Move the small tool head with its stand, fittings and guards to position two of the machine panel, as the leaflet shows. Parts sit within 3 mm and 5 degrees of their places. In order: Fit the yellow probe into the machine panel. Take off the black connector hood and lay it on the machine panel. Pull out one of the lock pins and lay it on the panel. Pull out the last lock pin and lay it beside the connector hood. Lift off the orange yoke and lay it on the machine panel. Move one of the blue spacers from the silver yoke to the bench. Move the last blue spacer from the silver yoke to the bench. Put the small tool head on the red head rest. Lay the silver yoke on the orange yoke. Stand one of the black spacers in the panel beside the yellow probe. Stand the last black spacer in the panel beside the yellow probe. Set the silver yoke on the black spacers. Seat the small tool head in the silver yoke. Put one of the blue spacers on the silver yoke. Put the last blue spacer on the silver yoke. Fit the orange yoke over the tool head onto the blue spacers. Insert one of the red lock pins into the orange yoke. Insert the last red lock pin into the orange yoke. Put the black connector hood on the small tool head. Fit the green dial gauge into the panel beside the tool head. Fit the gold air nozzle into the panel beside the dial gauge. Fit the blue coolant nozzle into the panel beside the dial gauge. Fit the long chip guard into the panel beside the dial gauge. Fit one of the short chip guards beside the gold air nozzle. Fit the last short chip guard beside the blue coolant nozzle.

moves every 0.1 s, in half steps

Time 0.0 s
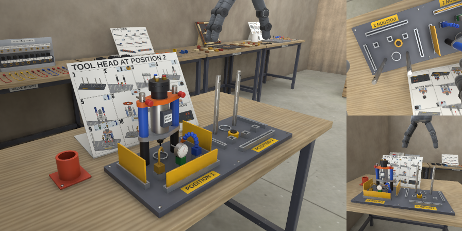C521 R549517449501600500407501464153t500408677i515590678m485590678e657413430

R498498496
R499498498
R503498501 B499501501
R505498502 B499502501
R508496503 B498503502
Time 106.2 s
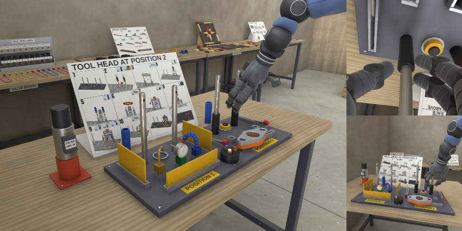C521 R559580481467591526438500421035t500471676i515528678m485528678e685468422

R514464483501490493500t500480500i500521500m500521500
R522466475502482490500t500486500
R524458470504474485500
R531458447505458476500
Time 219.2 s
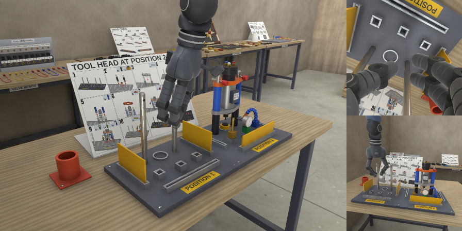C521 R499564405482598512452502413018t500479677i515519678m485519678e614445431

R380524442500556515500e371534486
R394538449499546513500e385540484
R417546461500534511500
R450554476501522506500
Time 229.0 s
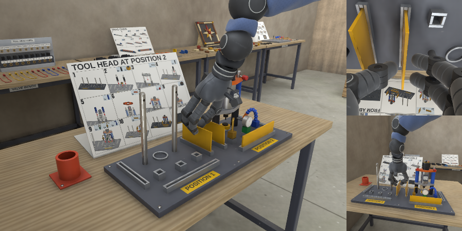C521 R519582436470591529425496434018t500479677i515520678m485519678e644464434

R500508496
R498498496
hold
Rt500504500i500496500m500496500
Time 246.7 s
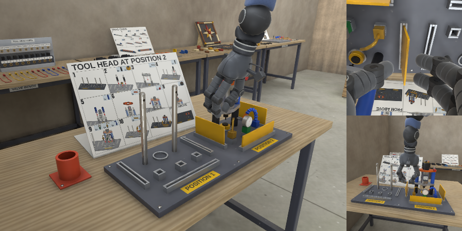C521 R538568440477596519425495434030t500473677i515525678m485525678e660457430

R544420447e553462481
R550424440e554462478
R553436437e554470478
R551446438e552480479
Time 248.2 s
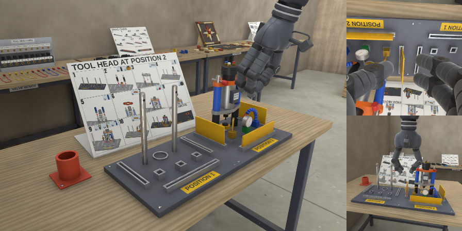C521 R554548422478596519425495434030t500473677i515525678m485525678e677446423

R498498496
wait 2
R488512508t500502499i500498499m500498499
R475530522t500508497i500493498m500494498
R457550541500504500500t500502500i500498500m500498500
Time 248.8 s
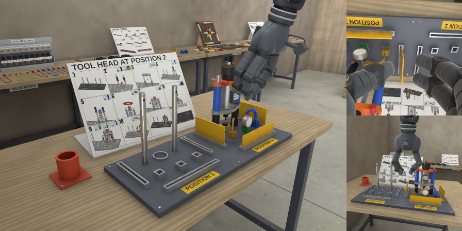C521 R552552424478596519425495434025t500476676i515523677m485523677e674447424

R446564555500506500500t500508498i500494499m500494499e447532524
R436574562500506500500t500499502i500500501m500500501e437536526
R437576564503506501500t500503499i500497499m500497499e436544524
R446570555503506501500t500497501i500502501m500502501e447540519
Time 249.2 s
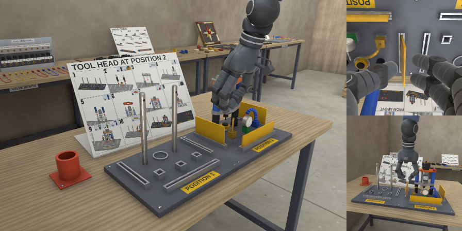C521 R539567437480596519422496437019t500479676i515520677m485520677e660454430

R456558544502506504500i500501501m500501501
R472546530t500498501
R487540515
R495538502503500501500
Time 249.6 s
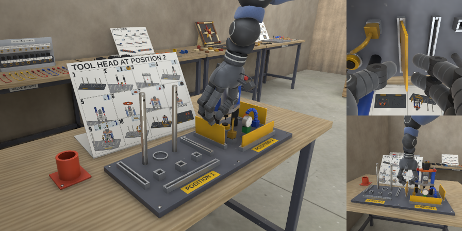C521 R533578444479596519421495439021t500478676i515521678m485521678e653461432

R497536499
R499522498
hold
hold
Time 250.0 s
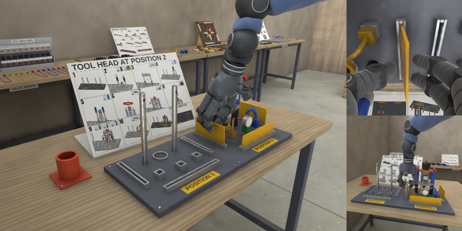C521 R533584444479596520421495439021t500478676i515521678m485521678e652464432

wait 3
R499498498
hold
hold
R499496498
hold
hold
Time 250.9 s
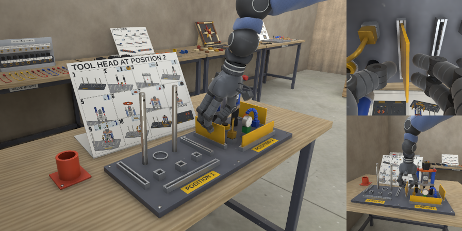C521 R533584444479596520421495439021t500478676i515521678m485521678e652464432

R500498500t500504500i500494500m500495500
hold
Rt500504501i500494500m500494500
R501496497t500504501i500494500m500494500
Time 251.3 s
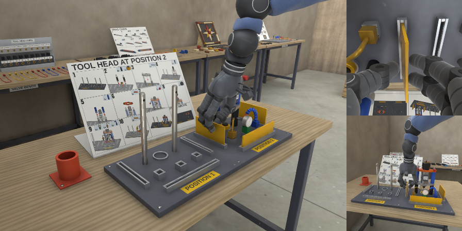C521 R533584445479596520421495439012t500482677i515515678m485516678e653464432

Rt500505500i500494500m500494500
R499496498t500506500i500494500m500494500
Rt500506500i500494500m500494500
Rt500501499i500499499m500499499
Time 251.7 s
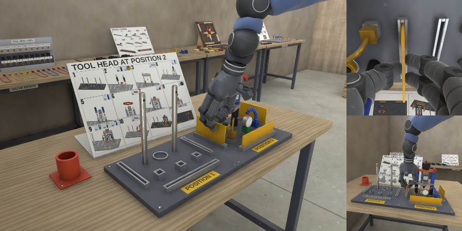C521 R533584445479596520421495439002t500486678i515509679m485511679e653464432

Rt500504498i500498498m500496498
Rt500507496i500495497m500494497
Ri500496498m500495498
Rt500501500i500499500m500499500
R500494496t500498501i500501501m500501501
Rt500497501i500503501m500503501
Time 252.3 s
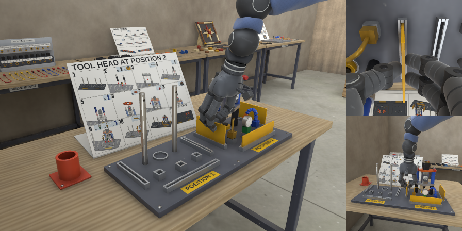C521 R533584445479596520421495439003t500486677i515510678m485512679e653464432

R501492497t500496500i500504500m500504500
R500490496t500495500i500505500m500505500
R502486495t500491500i500511500m500510499
Ri500510500m500508499
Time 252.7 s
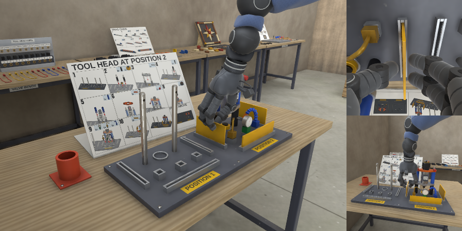C521 R533582444479596520421495439018t500478677i515518678m485519678e653463432

R500494496t500496499
hold
hold
hold
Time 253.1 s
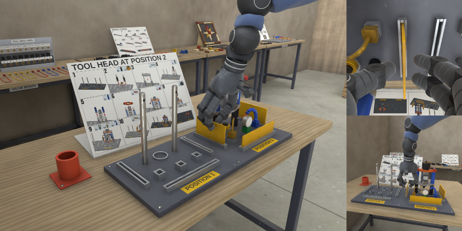C521 R533582444479596520421495439024t500476676i515523678m485523678e653463432

R504478494t500496500i500504500m500504500e505486498
R507460490t500487500i500513500m500513500
R510444484
R516440477
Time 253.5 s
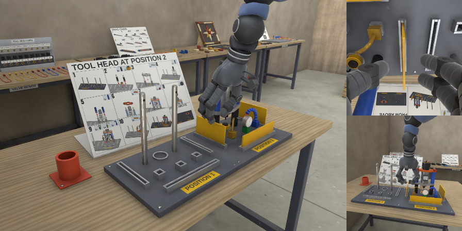C521 R535574442478595520421495439047t500465676i515534678m485534678e656459431

R525430469
R536422458e541460484
R543422445
R548428441499500498500
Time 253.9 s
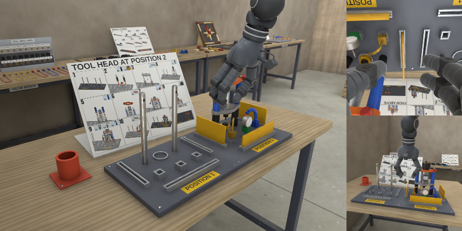C521 R543559433478595521421495439050t500463676i515535678m485535678e664451428

R551438438
R550448440e550476480
R541460451
R529470463
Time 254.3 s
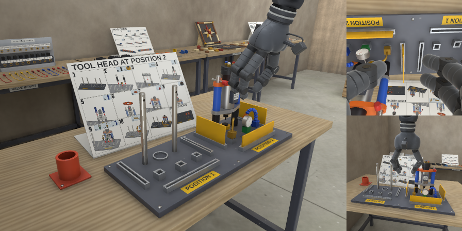C521 R553549423478595521421495439050t500463676i515535678m485536678e674446424

R514486478
hold
hold
hold
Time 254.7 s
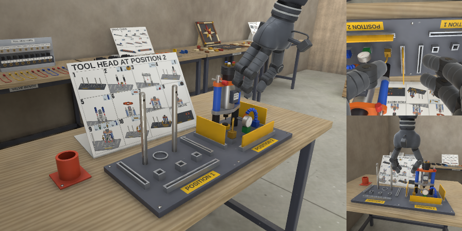C521 R554548421479596520421495439050t500463676i515536678m485536678e675445423

hold
R500496496
hold
hold
hold
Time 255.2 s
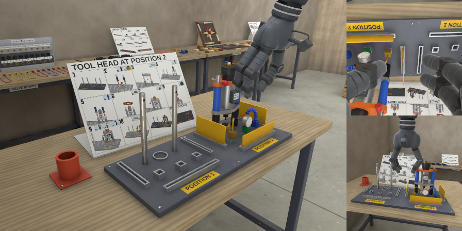C521 R554548421479596520421495439050t500463676i515536678m485536678e675445423

hold
hold
hold
hold
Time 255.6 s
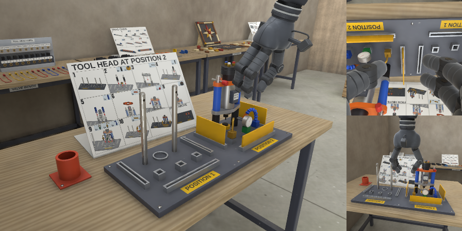C521 R554548421479596520421495439050t500463676i515536678m485536678e675445423

hold
hold
hold
hold
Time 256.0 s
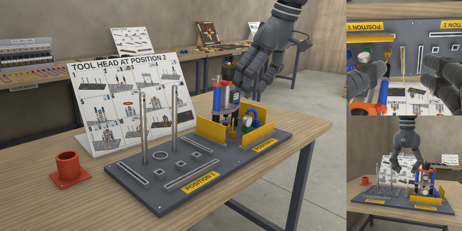C521 R554548421479596520421495439050t500463676i515536678m485536678e675445423

done
